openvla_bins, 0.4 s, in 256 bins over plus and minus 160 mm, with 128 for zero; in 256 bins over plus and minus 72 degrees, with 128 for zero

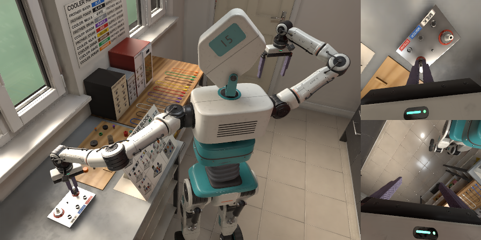R 497 -251 1453, -3 76 65, -98 10 -16, 128. L -514 341 1286, -3 76 65, -86 31 -40, 11. Base. Camera 1156, 3 -76 -65

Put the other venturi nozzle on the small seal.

128 128 128 128 128 128 255 128 128 128 128 128 128 43 128 128 128
